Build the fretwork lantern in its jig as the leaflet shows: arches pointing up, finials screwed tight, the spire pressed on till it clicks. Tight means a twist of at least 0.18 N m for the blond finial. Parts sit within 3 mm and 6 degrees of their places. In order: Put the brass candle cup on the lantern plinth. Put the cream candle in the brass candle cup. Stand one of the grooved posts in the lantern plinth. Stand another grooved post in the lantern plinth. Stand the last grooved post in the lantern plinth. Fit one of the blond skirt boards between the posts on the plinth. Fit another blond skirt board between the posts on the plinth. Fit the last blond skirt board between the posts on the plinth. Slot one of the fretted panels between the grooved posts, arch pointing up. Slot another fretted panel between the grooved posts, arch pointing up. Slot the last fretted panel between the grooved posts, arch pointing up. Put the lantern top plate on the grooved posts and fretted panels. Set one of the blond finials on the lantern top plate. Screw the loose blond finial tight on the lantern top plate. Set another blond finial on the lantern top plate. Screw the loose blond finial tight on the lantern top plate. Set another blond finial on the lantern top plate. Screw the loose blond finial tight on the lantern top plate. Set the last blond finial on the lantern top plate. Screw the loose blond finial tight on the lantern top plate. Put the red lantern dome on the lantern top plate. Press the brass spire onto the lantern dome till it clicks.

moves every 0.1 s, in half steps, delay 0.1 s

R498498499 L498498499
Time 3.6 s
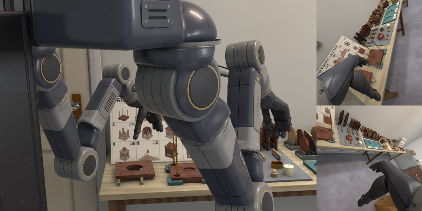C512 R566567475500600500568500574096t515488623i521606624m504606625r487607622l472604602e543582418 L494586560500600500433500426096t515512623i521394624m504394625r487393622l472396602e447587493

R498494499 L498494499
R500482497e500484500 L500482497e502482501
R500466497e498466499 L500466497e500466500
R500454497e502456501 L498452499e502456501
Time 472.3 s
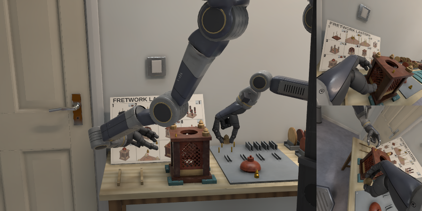C512 R556596573500600500411500545017t515529624i524560625m506563625r490543556l478542551e647568539 L498605592586549514503522402051t515486625i524420626m506420626r490460566l479461559e511558523

R409468533499506502500
R410470539500506500500i498491497
R408470540502506501500
R410476542500506503500
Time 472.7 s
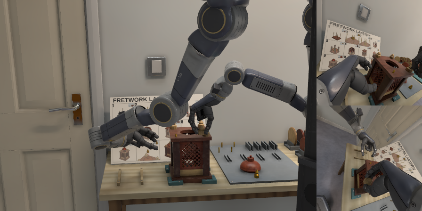C512 R535589580501600500413501549017t515529624i524560625m506563625r490543556l478542551e627569572 L498606593586549513503522402051t515486625i524420626m506420626r490460566l479461559e512558523

R415486541499506502500
R434500531500504503500
R463516516500502503500
R486520507
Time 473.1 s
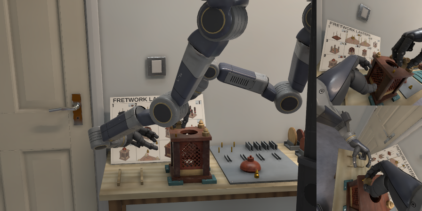C512 R519588588501600500415500552017t515529624i524560625m506563625r490543556l478542551e615563582 L498606592586549513503522402051t515486625i524420626m506420626r490460566l479461559e512558523

R499512502
R503502500500500503500
hold
hold
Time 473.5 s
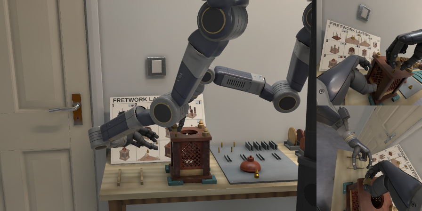C512 R517591588500600500415500553017t515529624i524560625m506563625r490543556l478542551e615563582 L498606592586549513503522402051t515486625i524420626m506420626r490460566l479461559e512558523

R503500500
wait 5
R504498498
hold
R504498501
hold
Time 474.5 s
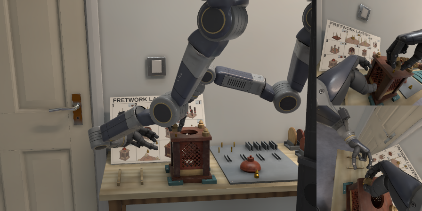C512 R518591588500600500415500553017t515529624i524560625m506563625r490543556l478542551e615564582 L498606592586549513503522402051t515486625i524420626m506420626r490460566l479461559e512558523

hold
hold
R504504498
R504508498
R506510500
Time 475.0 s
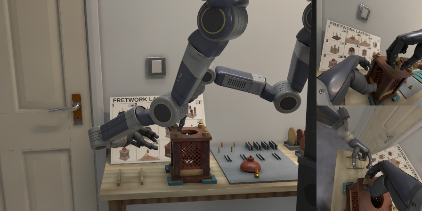C512 R518591589500600500415500553017t515529624i524560625m506563625r490543556l478542551e616564581 L498606592586549513503522402051t515486625i524420626m506420626r490460566l479461559e512558523

R506510500
R504510498
R503510500
R503498500
